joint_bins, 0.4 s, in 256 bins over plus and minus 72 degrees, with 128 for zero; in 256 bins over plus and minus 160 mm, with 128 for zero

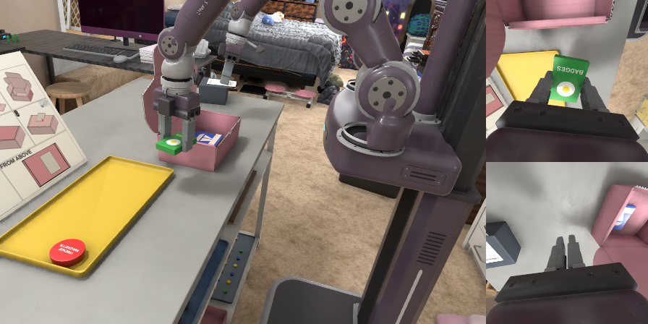R joints 18 32 18 85 21 43 -54, 516 -277 944, 13 21 -97, -37 92 15, 10. L joints -1 36 9 99 -1 36 79, 478 182 915, 0 1 -100, -98 22 0, 53. Torso joints 698. Base. Camera 151 875 1283, 20 -86 -47, -96 -28 10

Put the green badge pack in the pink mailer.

128 128 128 128 128 128 128 27 111 127 129 128 128 127 161 132 128 128 128 128
